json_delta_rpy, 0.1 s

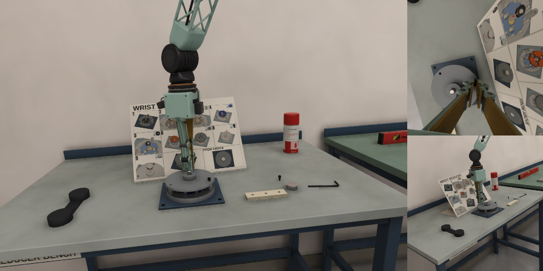R 548 -559 76, 1 0 -100, -36 -93 0, 8. Base. Camera 548 222 367, -7 -97 -25, -99 9 -6

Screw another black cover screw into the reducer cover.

{"arm": {"rotation": {"roll": 0.1, "pitch": 0.0, "yaw": -1.6}, "grip": 0.12}}
